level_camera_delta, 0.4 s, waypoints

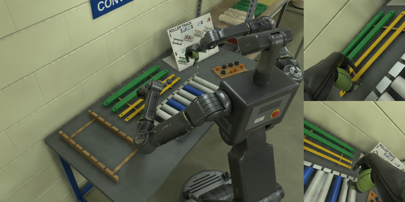R 222 875 1213, 1 100 -1, -62 1 78, 19, tips 15 23 125, 15 70 125, 6 44 74, -10 41 66, -21 39 60. L -28 1053 1089, -1 100 3, 54 3 -84, 19, tips 15 -22 124, 16 -69 125, 6 -44 74, -10 -40 66, -22 -39 59. Base. Camera 1156, 0 70 72, 100 0 0

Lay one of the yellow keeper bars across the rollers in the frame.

R455597555500490501501t500500500i500501500m500499500r500499500l500500500 L439541485496468498501t500500500i499499500m500500501r500500501l500500501 B500500500
